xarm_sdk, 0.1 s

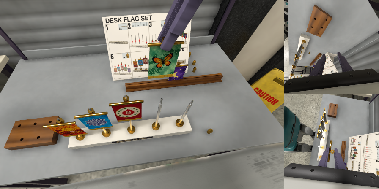R 413 -116 366, 2 34 -94, 100 -4 0, 22. L 462 411 263, 42 -53 -74, 78 62 0, 51. Base. Head -10 55. Camera 141 -12 551, 56 -10 -82, -17 -99 0
right.set_servo_cartesian([413.3, -116.2, 366.2, 179.8, -19.9, 87.9])
right.set_gripper_position(145)
left.set_servo_cartesian([461.6, 411.2, 262.5, -179.7, 42.2, 128.7])
left.set_gripper_position(337)
base.move(0.0, 0.0, 0.0)
head.move(-9.9, 55.0)

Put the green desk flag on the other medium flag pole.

right.set_servo_cartesian([372.8, -107.6, 383.3, 180.0, -20.0, 88.0])
right.set_gripper_position(0)
left.set_servo_cartesian([461.5, 411.2, 262.8, -179.7, 42.1, 128.7])
base.move(-0.1, 0.0, 0.0)
